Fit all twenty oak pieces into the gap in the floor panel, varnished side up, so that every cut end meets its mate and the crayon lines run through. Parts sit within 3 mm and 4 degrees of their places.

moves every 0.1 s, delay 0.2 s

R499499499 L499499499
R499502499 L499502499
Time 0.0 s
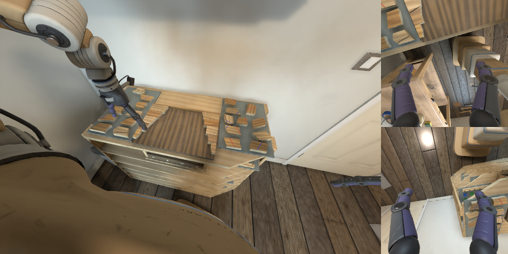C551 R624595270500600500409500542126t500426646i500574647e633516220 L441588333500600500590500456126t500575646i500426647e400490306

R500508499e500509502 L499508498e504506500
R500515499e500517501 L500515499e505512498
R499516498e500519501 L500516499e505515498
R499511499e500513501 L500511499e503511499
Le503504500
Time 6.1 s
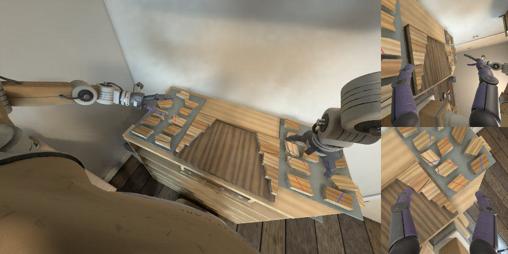C551 R601600304540590520545499411126t500426646i500574647e600502258 L475595359593536507536411471126t500575646i500426647e381542309

R494500508504475497500e515507492 L529504499506499520500
R494500509504475497500e519509490 L528502497508498521500
R495500508504478498500e520512490 L527500495509498521500
R495501506503483499500e519515491 L525499493510498522500
R496500505502490499500e511512496 L522499492511498521500e546479525
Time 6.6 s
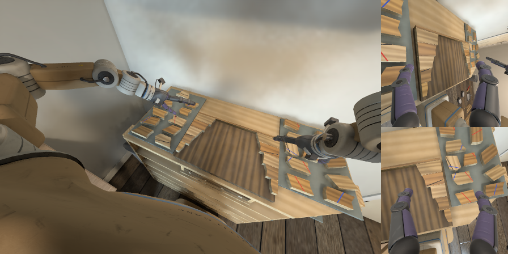C551 R597600309532585541579499438126t500426646i500574647e608505254 L490599361578562511561429465126t500575646i500426647e394539321

R496500504501495500500 L519499492512497520500
R497499502 L516500492512497519500
R499499500 L514501491512497517500
L513501491512498515500
R500499499 L511501491511498513500
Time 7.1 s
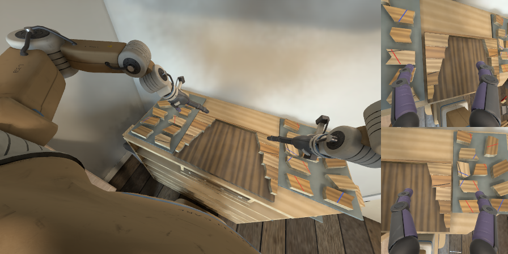C551 R594601313524583550591499458126t500426646i500574647e612510252 L502600358546583531585469457126t500575646i500426647e417529333

L508501493509498510500
L505501495507499507500e534489498
L503501496505499505500e525489497
L501500496503500504500e518492497
Le511495498
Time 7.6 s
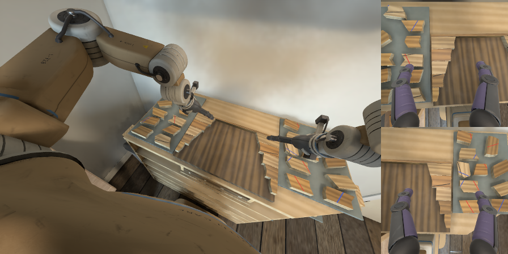C551 R593601313524583550590500457126t500426646i500574647e612510252 L506601356528584548590495456126t500575646i500426647e441522336

L500499498
hold
hold
hold
R499499498
R499498497 L499498498
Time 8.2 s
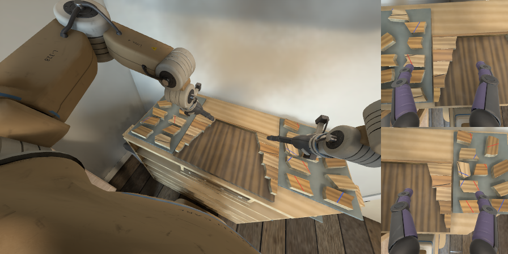C551 R593601313524583550590500457126t500426646i500574647e612510252 L507601355525583550590500456126t500575646i500426647e445520335

hold
L499498498
R499498499
hold
R500498499 L498498499
R504497497 L494498502
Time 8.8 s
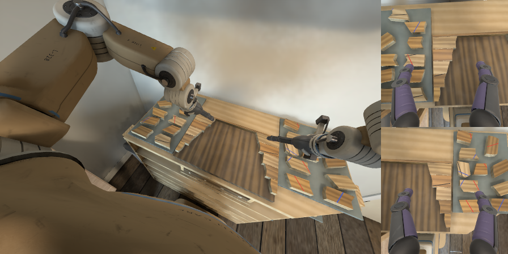C551 R593601313524583550590500457126t500426646i500574647e612510252 L507601355525583550590500456126t500575646i500426647e445519335

R511496494 L489497505
R521494490 L480494510
R530492487 L471492516
R540491483e532509460 L462490520500499500500
R546490480e533513453 L456488524
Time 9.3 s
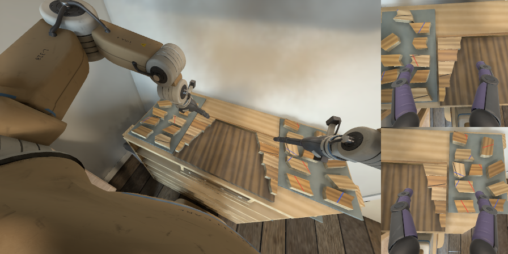C551 R600599310524583550590500457126t500426646i500574647e616509248 L500600359525583550590500456126t500575646i500426647e439519335

R551490478e529514449 L452487526
R551489479500500499500e524517449 L452488526
R549489481 L455489525
R545490483 L458489523
R537491486 L464490519
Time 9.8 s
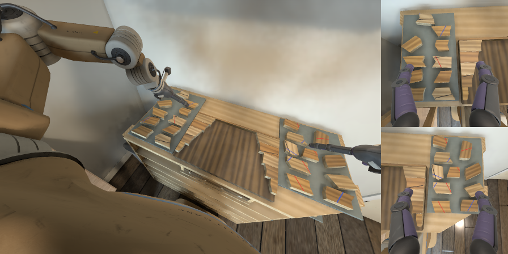C551 R624595301524583550591500458126t500426646i500574647e632516222 L478595371524583550590500457126t500575646i500426647e411521330

R529493489 L472492515
R518495493 L482494509
R510497495 L490496504
R504497497 L495498501
hold
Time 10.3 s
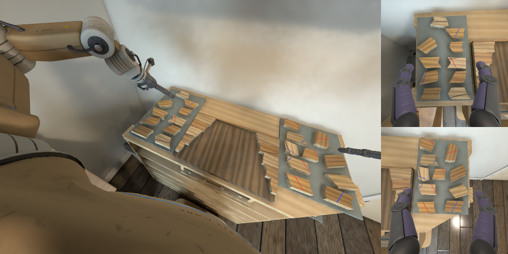C551 R643591295524583550591499458126t500426646i500574647e636520208 L461590381524583550590499457126t500575646i500426647e397524323

L499499499
R499498499
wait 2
R502498504 L502498504
R505498512 L506499512
R510499522 L511500523
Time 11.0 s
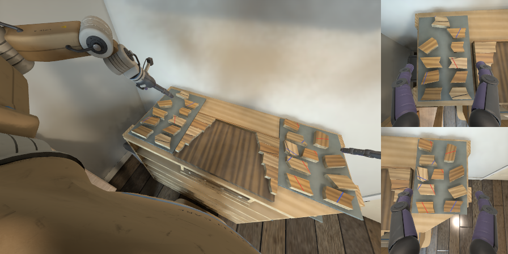C551 R643591295524583550591499458126t500426646i500574647e636520207 L460591382524583550590500457126t500575646i500426647e396524323

R515499532 L516500534501500500500e528494515
R520499540 L520501543
R523498545 L523500549
R524498548 L525499551501500500500
R522499547 L523498547
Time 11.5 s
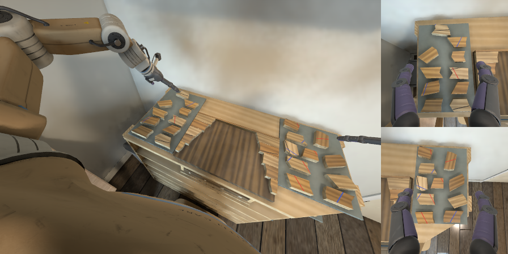C551 R649591306524584549591499458126t500426646i500574647e634519221 L466591394524583550590500457126t500575646i500426647e408522329

R518498540 L519497538
R515497531 L515497531
R509497518 L509498519
R504497509 L504497509
R501497503501500499500 L501496503
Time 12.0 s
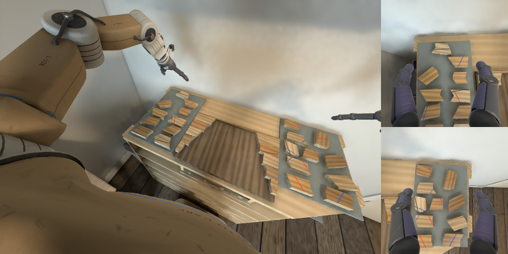C551 R661591332523584549591500458126t500426646i500574647e621523246 L478592420524584549590500457126t500575646i500426647e436525336

R500497501 L500498499
hold
R498499498
hold
hold
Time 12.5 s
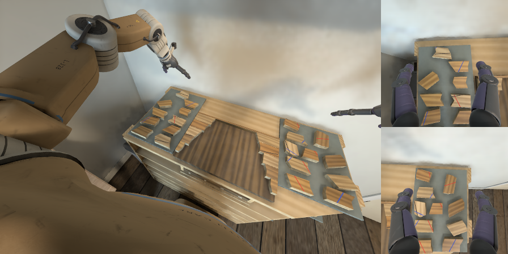C551 R663590336524583550591499458126t500426646i500574647e618525252 L480591424524583550590500457126t500575646i500426647e443526336

hold
hold
R498499496 L498498496
R497499495 L498498495
hold
hold
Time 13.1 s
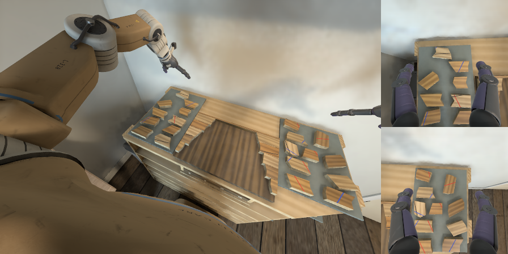C551 R663590335524583550591499458126t500426646i500574647e618524251 L480591424524583550590500457126t500575646i500426647e443526336

hold
R499500493500503501500t500504500i500495500 L500501490499498501500
R501502488499506501500t500512500i500488500 L501503482498496501500
R503505480498511501500t500512500 L503505470495493502500
R505508472496515502500t500510500i500489500 L505508459493491503500
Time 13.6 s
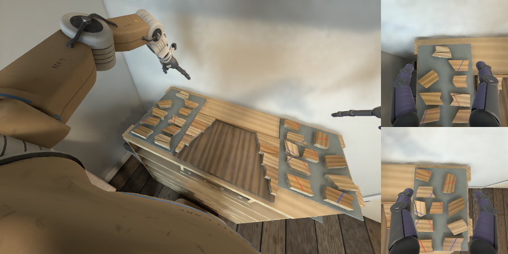C551 R663591334525583549589500455126t500428646i500571647e619524250 L480592421522584550591501459126t500575646i500426647e441526336

R508511463496519504500t500507500i500489500 L507512451491488503500
R510512456495523504500t500505500i500489500 L509516446489486503500
R509513452495524504500t500505500i500489500 L509516442488486503500
R507512450495525505500t500506500i500489500 L507516440488485502500
R505511449496525506500t500507500i500491500 L506516440488485501500e512495499
